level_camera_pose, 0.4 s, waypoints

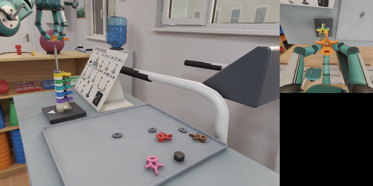R -326 34 761, 0 100 0, 12 0 -99, 29, tips 0 -24 153, 23 13 152, -16 9 152. Base. Camera 1231, 1 31 95, 100 -4 0
R418508440500600500512500401029t500500500i500500500m500500500 B500500500

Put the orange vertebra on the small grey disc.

R416511445500600501512501401014t500504498i494499498m505498498
